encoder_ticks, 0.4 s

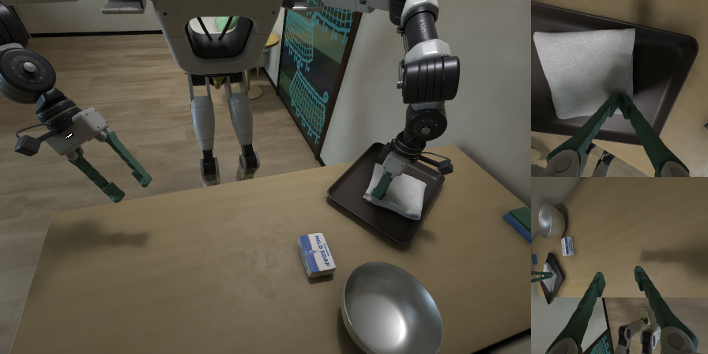R joints 126 62 -101 109 -48 2 -34, 632 -298 997, 40 44 -80, -4 -87 -50, 60. L joints 126 21 -123 57 -67 22 -19, 709 322 892, 0 0 -100, 53 -85 0, 0. Torso joints 434. Camera 1045 -147 1429, -64 24 -73, 28 96 7
3478,2758,896,3290,1507,2066,1665,60,3486,2283,644,2693,1282,2303,1828,0,434

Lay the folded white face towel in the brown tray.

3478,2758,896,3290,1507,2066,1665,60,3520,2304,662,2761,1267,2264,1857,40,434
